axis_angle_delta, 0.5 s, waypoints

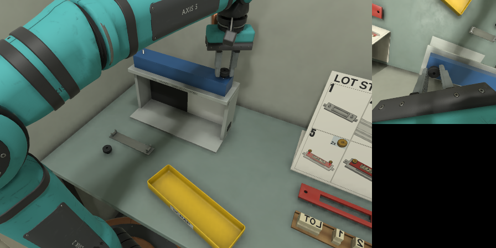R 487 -160 252, 0 0 -100, -40 92 0, 27. Camera -112 -262 627, 68 24 -69, 34 -94 2

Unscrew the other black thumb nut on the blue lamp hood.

position: 0.0 0.0 0.0; rotation: 0.01 0.01 1.00 60.6; gripper: 2.0
